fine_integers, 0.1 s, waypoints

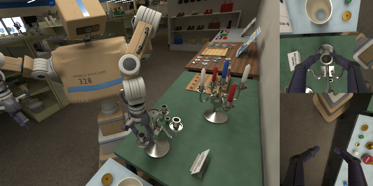R 288 -326 261, 0 0 -100, 62 78 1, 36, tips 0 -27 146, 0 26 146. L 441 165 185, 0 0 -100, -72 -69 0, 24, tips 0 21 146, 0 -20 146. Base. Camera 824 133 637, -84 11 -53, 20 97 -12
28784,-32622,26132,10374,29624,76,3625,0,-2686,14567,0,2599,14618,44093,16489,18474,28901,-12274,34,2396,0,2081,14599,0,-1975,14608,0,0,0

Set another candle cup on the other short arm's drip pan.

28816,-32653,26110,10375,29625,71,3624,0,-2780,14556,0,2652,14613,44141,16435,18415,28910,-12192,95,3298,0,2647,14602,0,-2561,14625,4,-1,-12
